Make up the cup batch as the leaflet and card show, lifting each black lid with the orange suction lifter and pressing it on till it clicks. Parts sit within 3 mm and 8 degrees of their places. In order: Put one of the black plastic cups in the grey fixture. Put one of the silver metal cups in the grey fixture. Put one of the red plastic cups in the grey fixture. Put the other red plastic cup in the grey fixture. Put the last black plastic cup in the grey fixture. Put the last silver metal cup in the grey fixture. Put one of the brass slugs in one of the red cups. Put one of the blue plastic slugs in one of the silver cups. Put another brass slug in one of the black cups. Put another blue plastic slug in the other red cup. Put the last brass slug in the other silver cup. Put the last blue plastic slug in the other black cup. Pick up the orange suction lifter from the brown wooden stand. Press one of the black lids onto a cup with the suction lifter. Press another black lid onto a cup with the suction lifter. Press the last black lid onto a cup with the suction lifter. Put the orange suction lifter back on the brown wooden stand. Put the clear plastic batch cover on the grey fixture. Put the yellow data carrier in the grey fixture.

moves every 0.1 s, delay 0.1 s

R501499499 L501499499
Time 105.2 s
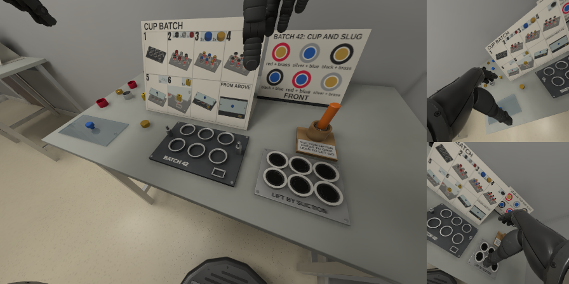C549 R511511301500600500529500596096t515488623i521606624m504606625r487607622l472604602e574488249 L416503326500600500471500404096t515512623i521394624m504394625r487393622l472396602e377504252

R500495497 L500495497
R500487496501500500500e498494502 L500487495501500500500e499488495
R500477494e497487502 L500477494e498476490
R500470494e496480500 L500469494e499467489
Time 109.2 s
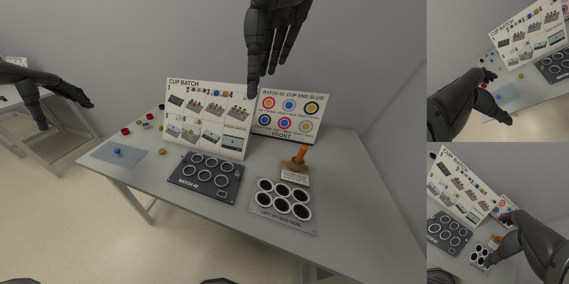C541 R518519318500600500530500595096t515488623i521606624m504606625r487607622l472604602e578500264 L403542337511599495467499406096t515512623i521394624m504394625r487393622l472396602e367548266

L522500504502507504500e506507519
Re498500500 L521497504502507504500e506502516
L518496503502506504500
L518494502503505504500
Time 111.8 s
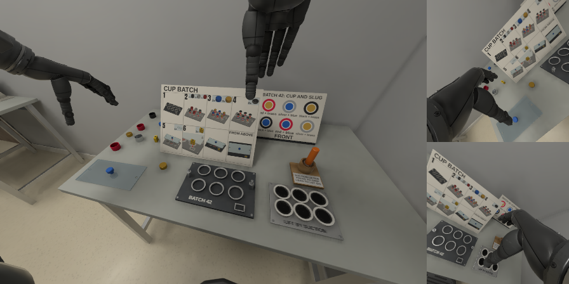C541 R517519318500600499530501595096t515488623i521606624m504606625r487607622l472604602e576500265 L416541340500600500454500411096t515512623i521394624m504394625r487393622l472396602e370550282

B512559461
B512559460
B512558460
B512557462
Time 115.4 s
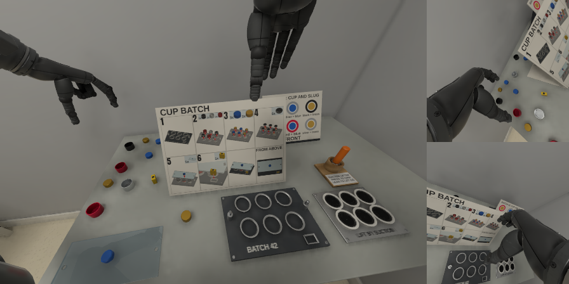C541 R521520317500600499530501595084t515497624i521596626m504596625r488596622l472598606e583498260 L417543343499600502449501414082t515503624i524408626m506404625r490460566l479461560e373550280

R541504484t500502500i500499500m500499500r500494500l500494503 L508517536506515502500t500490500i500504500m500510500
R548505481t500507500i500497500m500497500r500494500l500492502 L508520542507517502500t500495500i500503500m500505500
R551506480t500505500i500496500m500496500r500497500l500495501 L509522544507518503500t500498500m500501500
R551506479i500496500m500495500r500497500l500498500 L509522544507518503500t500494500i500504500m500502500r500500498l500500498
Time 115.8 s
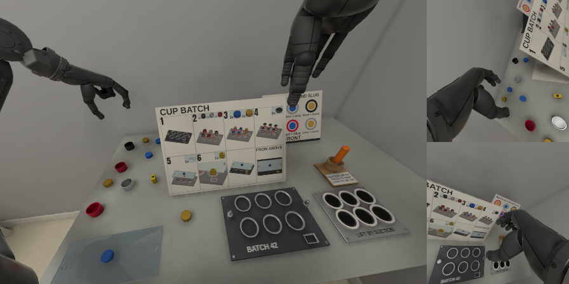C541 R537522311500600500530500595068t515506624i521589626m504590625r488587622l473587610e599502251 L419551359498599510432506427063t515492624i524415626m506414625r490460566l479461560e377553287

R549506477t500501500i500499500m500499500 L509522543508518503500t499500500i499500500m500501500r500500499l500500499
R548506474t500505500i500498500m500499500e536517468 L509522543508518503500t500496500i500502500m500503500
R546506469t500501500i500499500m500498500l499506498 L513523541508518503500t500501500i500499500m500501500r500500501
R543506465t500503500i500499500m500498500l499503498 L519523537507518503500
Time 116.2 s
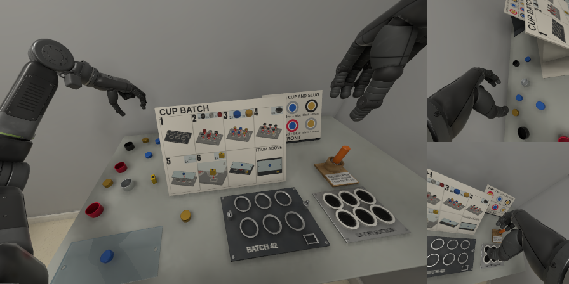C541 R557525301500600500530500595060t515511624i521585626m504586625r488585622l473584611e614509238 L423560377498598520415509447058t515489625i523417626m506416625r490460565l478461559e385556297

R540506461t500498500 L526524532508518503500m500499500
R537506458500500500500 L533525528508518503500t500501500
R533506456 L538524520508518503500e523508518
R531506454 L541523514507518503500e522508515
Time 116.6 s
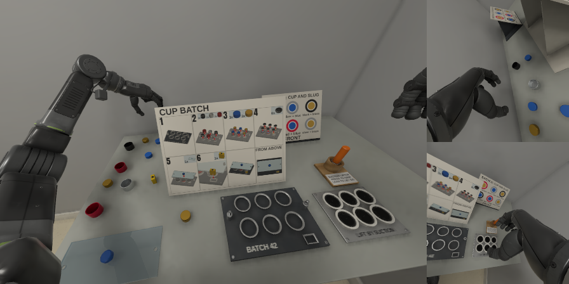C541 R572528285500600500530500595060t515510624i521585626m504585625r488585622l473583611e624519222 L434571391501595530405510472059t515490625i524416626m506416625r490460566l478461559e396560306

R530507454 L544522509507518502500e521509514
R529509455 L546522507507518502500
R524512462 L545522506507518503500
R520515469 L545522506507518503500
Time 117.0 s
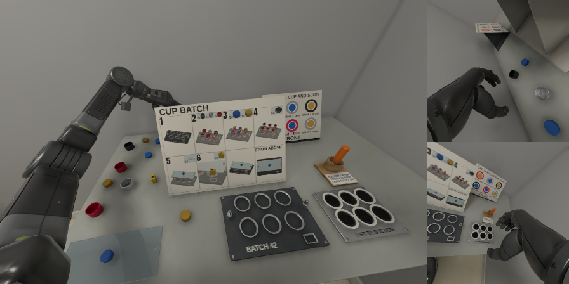C541 R584532268500600500530500595060t515510624i521585626m504585625r488585622l473583611e630530205 L452580395506592538400508497059t515490625i524416626m506416625r490460566l478461559e405564312

R513515480 L544524506507518502500
R506513489 L542525506507517502500
R501508495 L535526505507516502500
L526525504506514502500
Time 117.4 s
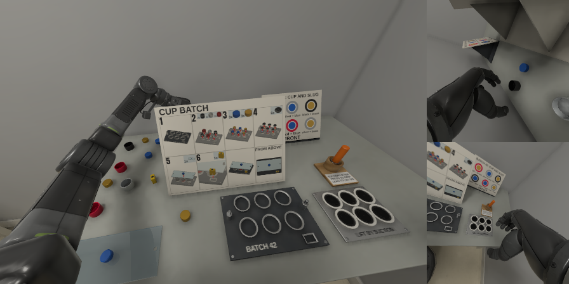C541 R588538261500600500530500595060t515510624i521585626m504585625r488585622l473583611e630537198 L470590398513589544403503523059t515490625i524416626m506416625r490460566l478461559e416568317

L515522502504510501500
L507517500502506501500
L501510499
L500504499501501500500
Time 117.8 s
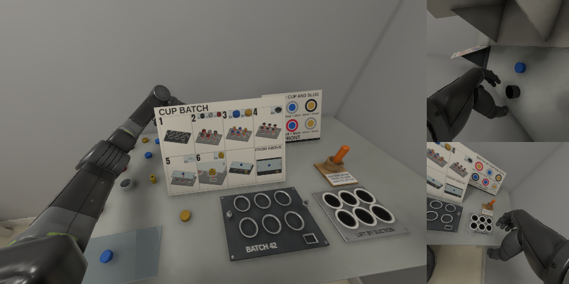C541 R588538260500600500530500595060t515510624i521585626m504585625r488585622l473583611e630537198 L476599399517587546406500535059t515490625i524416626m506416625r490460566l478461559e421570318

hold
hold
L499499499
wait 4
R499498499 L499498499
hold
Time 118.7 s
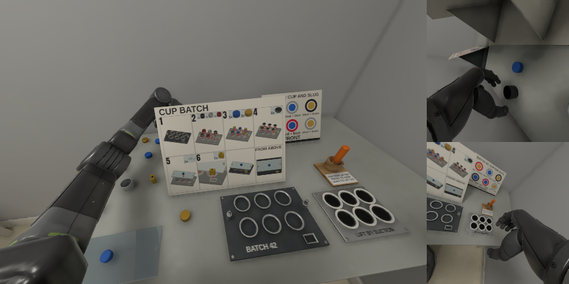C541 R588538260500600500530500595060t515510624i521585626m504585625r488585622l473583611e630536198 L476599399518586547406500535059t515490625i524416626m506416625r490460566l478461559e421571318

hold
L499498499
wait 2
L502501499t500495500i500504500m500505500
L504503499
L505508499i500505500m500505500
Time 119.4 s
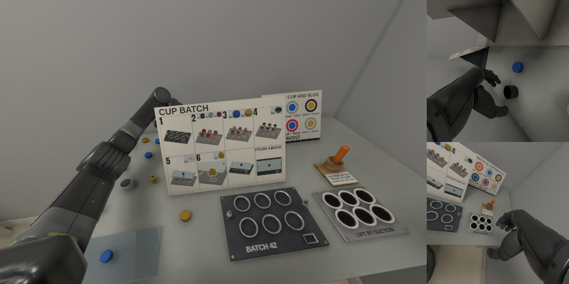C541 R588538260500600500530500595060t515510624i521585626m504585625r488585622l473583611e630536198 L476600399518586547406500535055t515488625i524418626m506418625r490460566l478461559e421571318

L504512499t500496500i500505500m500505500
L502514499t500496500i500505500m500505500
L500513499t500496500i500505500m500505500
L499510499t500496500i500506500m500505500
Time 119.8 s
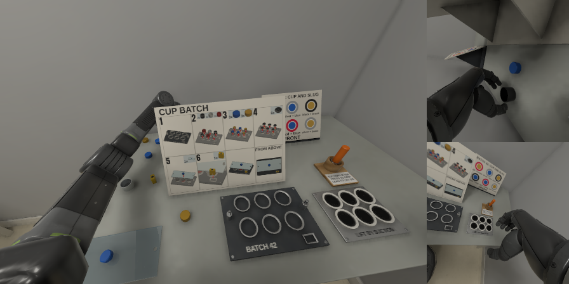C541 R588538260500600500530500595060t515510624i521585626m504585625r488585622l473583611e630536198 L478605399518587547406500535044t515483625i524424626m506424625r490460566l478461559e421574317

L499506499t500496500i500506500m500505500
Lt500496500i500506500m500505500
Lt500500499i500501500m500505500
Lt500497499i500502499m500501499
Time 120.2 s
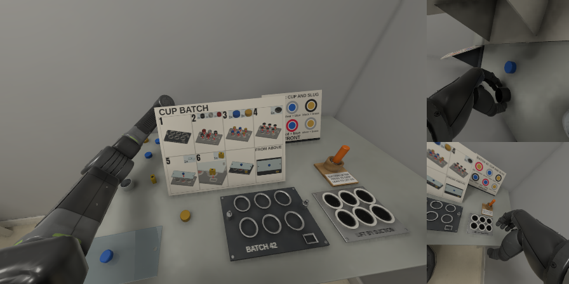C541 R588538260500600500530500595060t515510624i521585626m504585625r488585622l473583611e630536198 L478607399518586547406500535036t515481625i524430626m506430626r490460566l478461559e421575317

Lt501491499i500504499m500502499r500500499l501500499
Lt501487498i499505499m500503498r500500497l501500497
Lt501487498i499506499m500504499
Li499507499m500506499r500500497l501500497
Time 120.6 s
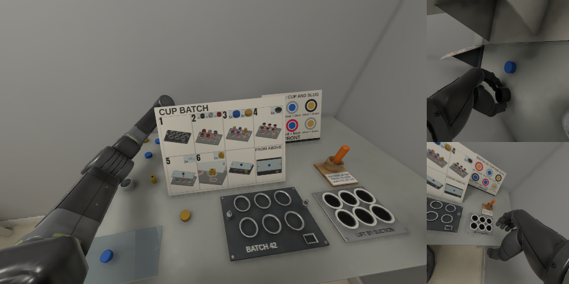C541 R588538260500600500530500595060t515510624i521585626m504585625r488585622l473583611e630536198 L478607399518586547406500535034t515479624i524430625m506430625r490460564l479461557e421575317

Lr500500497l501499498
Lm500506498l500499498
Lm500505498r500500497l500500498
Ll500500498
L499495499r500499497l500499498
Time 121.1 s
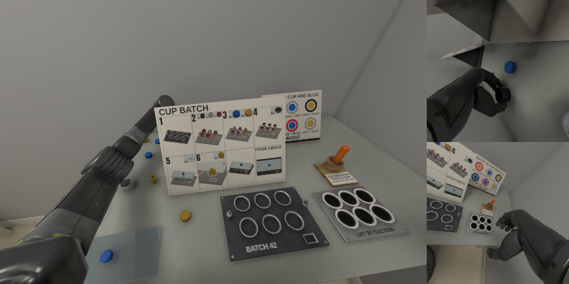C541 R588538260500600500530500595060t515510624i521585626m504585625r488585622l473583611e630536198 L478607399518586547406500535034t515479624i524430626m506430625r490460559l479460553e421575317

L499488499
L500476500500499500500
L500464499500497500500r500499499l500499499e497482503
R500499498 L500453499500496500500e496477504
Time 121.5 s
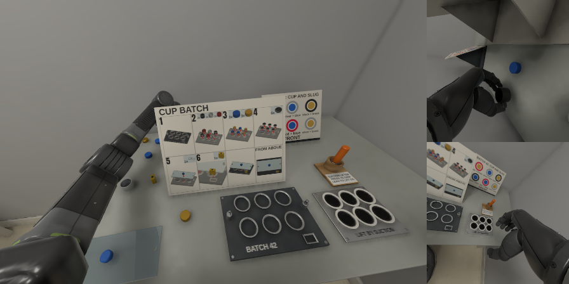C541 R588538260500600500530500595060t515510624i521585626m504585625r488585622l473583611e630536198 L478599399517587547406500534034t515479624i524430626m506430625r490459557l478459552e421571318

L500445499500495500500e498474504
L500443499500494500500r499499499
L500440499500494500500
L500440499500494500500
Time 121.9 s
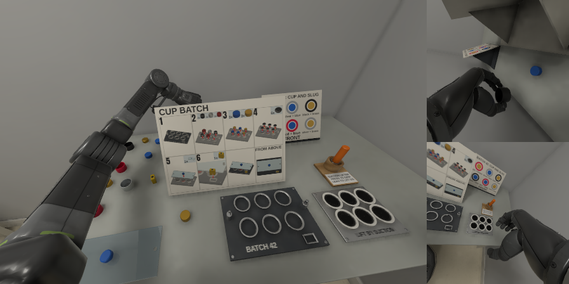C541 R588538260500600500530500595060t515510624i521585626m504585625r488585622l473583611e630537198 L478577399513587548404500526034t515479624i524430626m506430625r490458556l478458551e421560320

R499499499 L500440499500494500500
L501440498500495500500
L500441499500495500500
L503441496500494500500
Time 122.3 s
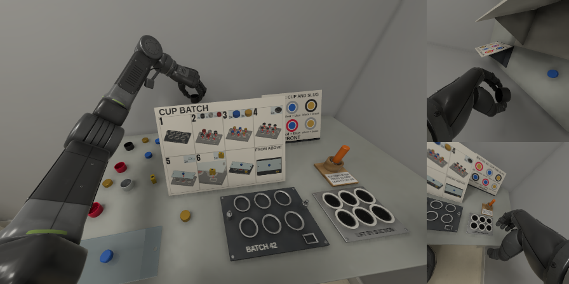C541 R588538260500600500530500595060t515510624i521585626m504585625r488585622l473583611e630536198 L478553399509587549402500519034t515479624i524430626m506430625r490458556l478458551e426546321

L507442490500494500500e513463497
L514449481500494500500e506471496
L522459471500494500500
L530473462500495500500
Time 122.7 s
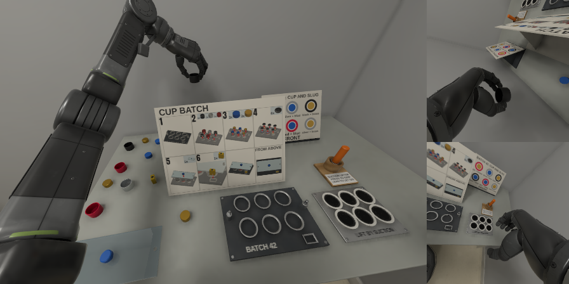C541 R588538260500600500530500595060t515510624i521585626m504585625r488585622l473583611e630537198 L483533392505587549401500510034t515479624i524430626m506430625r490458556l478458551e429535320

L534485456501495500500
L535494454500494500500
L536498453500494499500
L536499454500495499500
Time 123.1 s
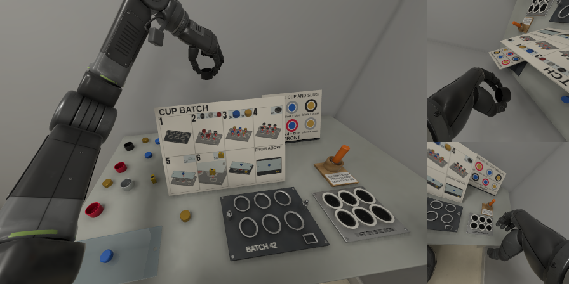C541 R588538260500600500530500595060t515510624i521585626m504585625r488585622l473583611e630536198 L497529374501586550400500502034t515479624i524430626m506430625r490458556l478458551e427537320

L536499454500495500500e508496501
L536499453499495500500e512493501
L536498453499494500500e517491501
L537499453499494499500e521489501
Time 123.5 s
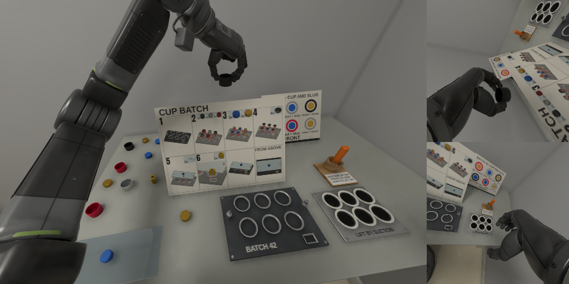C540 R588538260500600500530500595060t515510624i521585626m504585625r488585622l473583611e630537198 L512529356497586550400500495034t515479624i524430626m506430625r490458556l478458551e432535321

L536499454500494499500
L535499454500495500500
L535499453500495500500
L536499453499495500500
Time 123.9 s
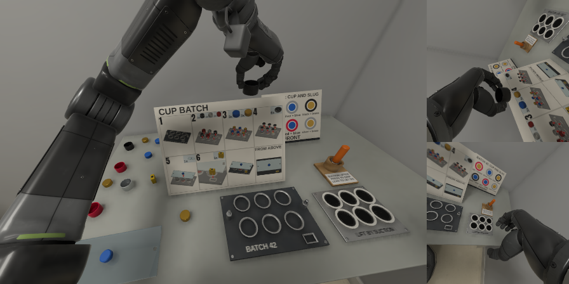C541 R588538260500600500530500595060t515510624i521585626m504585625r488585622l473583611e630536198 L526529337493586550401500487034t515479624i524430626m506430625r490458556l478458551e442529320

L536499453499495500500
L535501454500494499500e534474488
L534506455500494499500e531472485
L531517459500495500500e531484488
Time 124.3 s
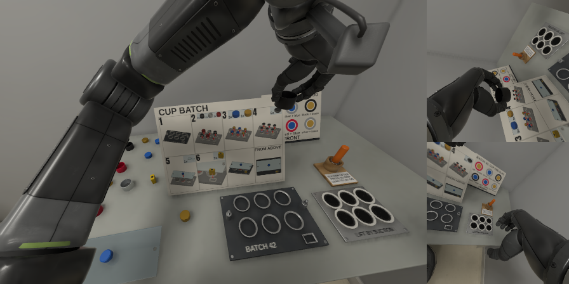C540 R588538261500600500530500595060t515510624i521585626m504585625r488585622l473583611e630536199 L541531319489587549402500479034t515479624i524430626m506430625r490458556l478458551e456521316

L526531465500495500500e531499493
L518544476500495500500e524511499
L510552487500494499500e516519504
L503556495500494499500e509523506
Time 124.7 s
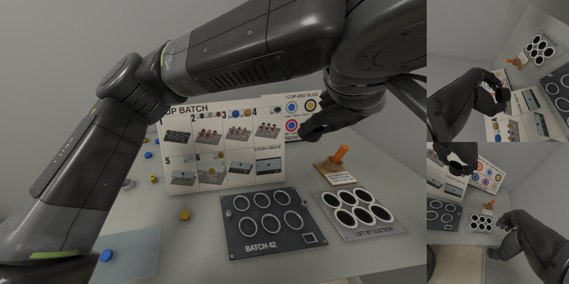C540 R588538260500600500530500595060t515510624i521585626m504585625r488585622l473583611e630536199 L549547308486587548404500471034t515479624i524430626m506430625r490458556l478458551e465523315

L500557498500495500500
L499557499500495500500
L500558499499495500500
L500558499500494500500
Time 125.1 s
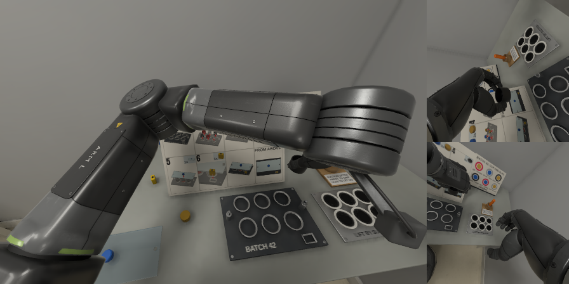C540 R588539261500600500530500595060t515510624i521585626m504585625r488585622l473583611e630537199 L550571308482587546407500464034t515479624i524430626m506430625r490458556l478458551e468535318

L499557499500494500500
L499552500500495500500e508525502
L499545500500496499500
L499536500500497499500
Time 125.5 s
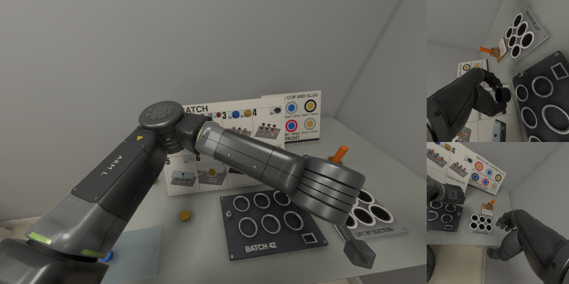C541 R588538260500600500530500595060t515510624i521585626m504585625r488585622l473583611e630536199 L550592307479587545410500457034t515479624i524430626m506430625r490458556l478458551e471545319

L499525499500498500500
L499515499
L499507499
L498503500
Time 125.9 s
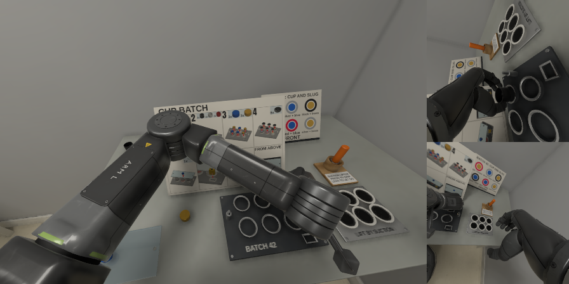C541 R588538260500600500530500595060t515510624i521585626m504585625r488585622l473583611e630536199 L550600307478587545410500456034t515479624i524430626m506430625r490458556l478458551e472550319

hold
hold
hold
L499501500498500498500t502481496i499511497m500508497r500499500
L499503501496500497500t503472492i498515496m500512496
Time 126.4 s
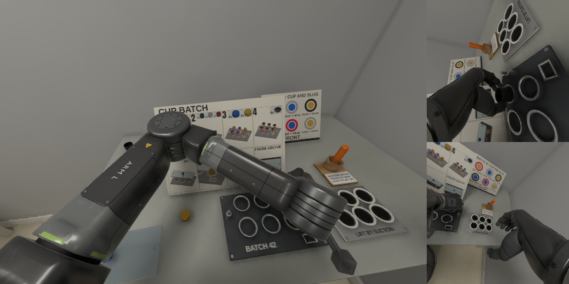C541 R588538260500600500530500595060t515510624i521585626m504585625r488585622l473583611e630536199 L549600307478587544410500456034t515479624i524430626m506431625r490458556l478458551e471550319

L499506501496500497500t503471491i498515495m500513495
L499507500t503471491i498516495
L499506500
L499505500
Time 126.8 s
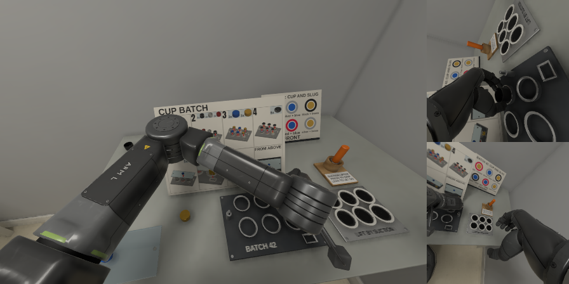C541 R588538260500600500530500595060t515510624i521585626m504585625r488585622l473583611e630536199 L550603307481589541410501456032t515478624i524431625m506431625r490457556l478458551e470553319

L499504501
L498503501
hold
hold
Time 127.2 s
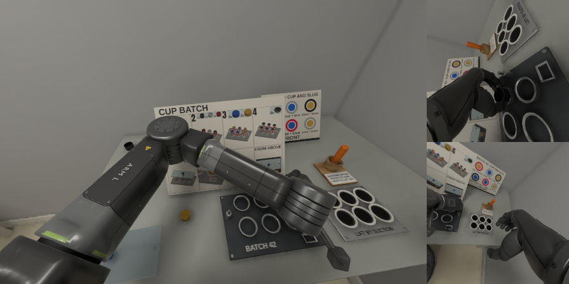C540 R588538260500600500530500595060t515510624i521585626m504585625r488585622l473583611e630536199 L550603307481589541410501456032t515479624i524431625m506432624r490457556l478458551e470553320

L498500501t502475494i498513497m500510498r500500499
L498498501t502479495i498511497m500508498
L498496501t502481496i498510498m500507499
L498495501t502483496
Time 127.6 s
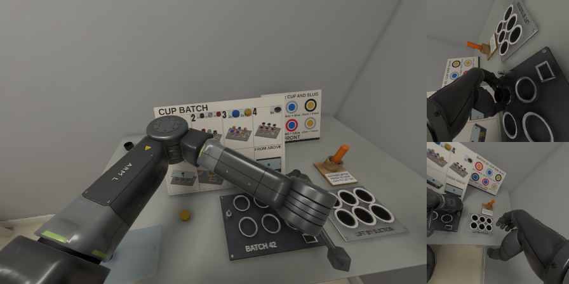C541 R588538260500600500530500595060t515510624i521585626m504585625r488585622l473583611e630536199 L550603307481589541410501456033t515479624i524431625m507431625r490457556l478458551e470553319

Lt501484497i499509498m500506498
L499496500t501485497
Lt501486497
Li498508498
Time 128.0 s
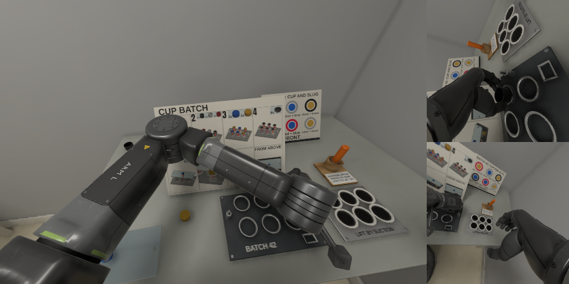C541 R588538260500600500530500595060t515510624i521585626m504585625r488585622l473583611e630536199 L550602308481589541410501456033t516479624i524431626m507431625r490457556l478458551e470552320

Lm499505498
Lt501487497
hold
L499500500496500498500t502479495i499512497m500508497r500500501
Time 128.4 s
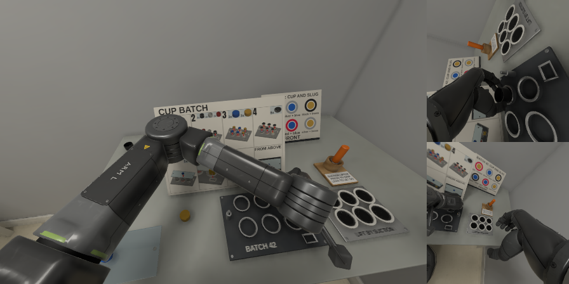C541 R588538260500600500530500595060t515510624i521585626m504585625r488585622l473583611e630536199 L550602308481589541410501456033t516479624i524431625m506431625r490457556l478458551e470552319

L499501501490500494500t503471492i498516496m500512496e485506504
L498502503489500493500t503470491i498516495
L498503502m500512496r500499499
L499504500498500499500
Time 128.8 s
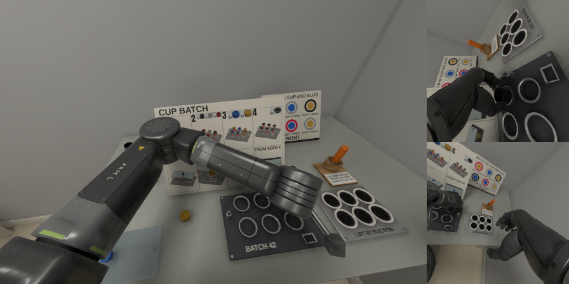C540 R588538261500600500530500595060t515510624i521585626m504585625r488585622l473583611e630536199 L550603308487594530410502456032t516479624i524432625m506432625r490457557l478458551e465555321

L499505500
L499505500
hold
hold
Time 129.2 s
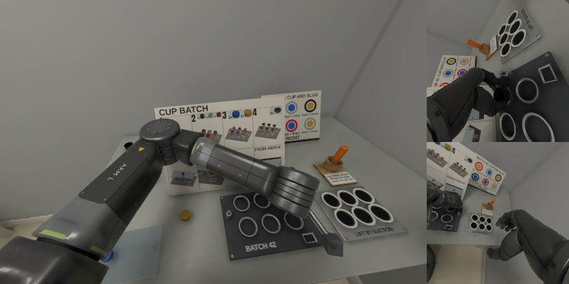C540 R588538261500600500530500595060t515510624i521585626m504585625r488585622l473583611e630536199 L550604308487595530410502456032t516479624i524432625m506433625r490457556l478458551e464556321

hold
L498501503495500500500
L498501505490500499500
L498502506488499499500
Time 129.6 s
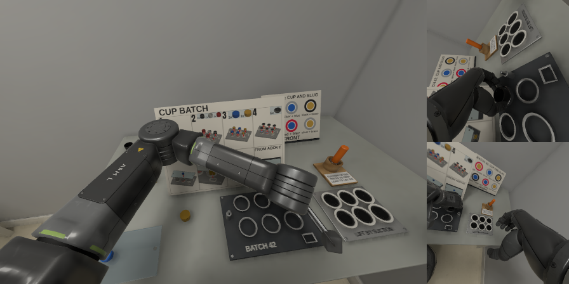C540 R588538261500600500530500595060t515510624i521585626m504585625r488585622l473583611e630536199 L550604308488596523410499456032t516479624i524432625m506432625r490457556l478458551e462557322

L498502505489499499500
L498503504493500500500
L499502502497500500500t501470491i498515496
hold
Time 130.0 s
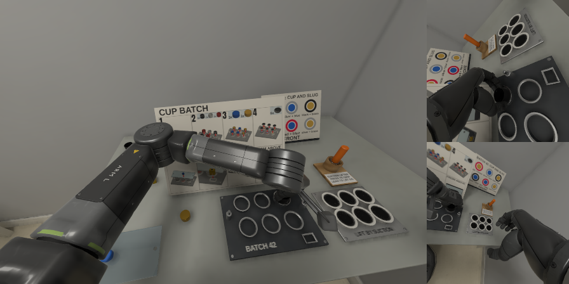C540 R588538261500600500530500595060t515510624i521585626m504585625r488585622l473583611e630536199 L550604309489599513410496456032t516479624i524432625m506433625r490457556l478458551e460559322

L498503501
hold
hold
L499502501t500484497i499508499m500505499
Lt501500500i500500501m500501500
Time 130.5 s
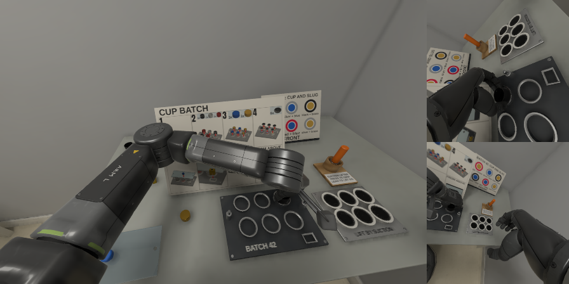C540 R588538261500600500530500595060t515510624i521585626m504585625r488585622l473583611e630536199 L550604309489599513410496456032t516479625i524432625m506432625r490457556l478458551e460559322

Lt500501500i500499500m500499500
L498502501t500501500i500497500m500498500
Lt500500499i500496500m500497500
L498500500t500501499i500495500m500497499
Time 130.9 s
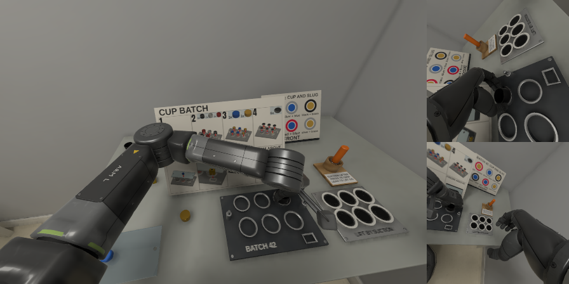C540 R588538261500600500530500595060t515510624i521585626m504585625r488585622l473583611e630536199 L550604309489599513410496456037t516483625i524431625m506430625r490457556l478458551e459559322

L498494500t500506499i500489500m500491500r500502503l500501501
L499484500t499510500i500483500m500487500r500501503l501502505
L499471499500499500500t499507500i500488500r500502506l500501504
L499461499500497499500i500495500m500494500r500500504l500501503
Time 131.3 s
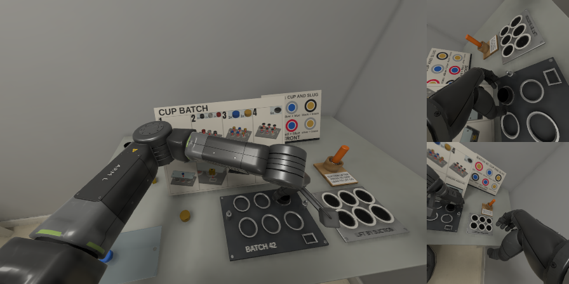C540 R588538260500600500530500595060t515510624i521585626m504585625r488585622l473583611e630536199 L550599309489599513411495455059t515491624i524415625m506418625r490458560l478460555e460556322

L498452499500495499500i500501500r500500502l500500502e504471499
L497446500499495499500r500500502e504467498
L490443501499494499500l500500502e498467498
L481447502499494499500r500500502e489472499
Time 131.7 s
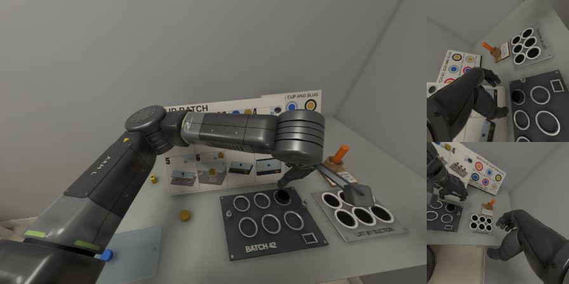C541 R588538260500600500530500595060t515510624i521585626m504585625r488585622l473583611e630536199 L548579309489599511414496449061t515491624i524416625m506416625r490459563l478460557e460544322

L467457504499494499500r500500502l500500502
L455469505499494499500l501500501
L447483506499494499500t500499500r500501501l501500501
L443492506500494499500r500501501
